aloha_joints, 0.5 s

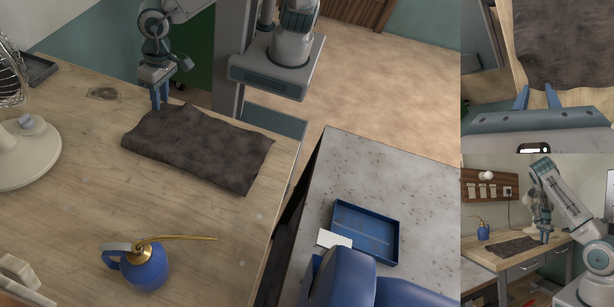R joints 85 39 -50 100 -138 -54 30, -198 -468 15, 0 -11 -99, -4 -99 11, 32. Torso joints 330. Camera 162 -979 590, -16 59 -79, 93 36 8
[1.479, 0.684, -0.872, 1.752, -2.409, -0.947, 0.525, 0.29, 0.330]

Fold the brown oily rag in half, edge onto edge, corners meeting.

[1.480, 0.679, -0.865, 1.763, -2.394, -0.924, 0.514, 0.29, 0.330]
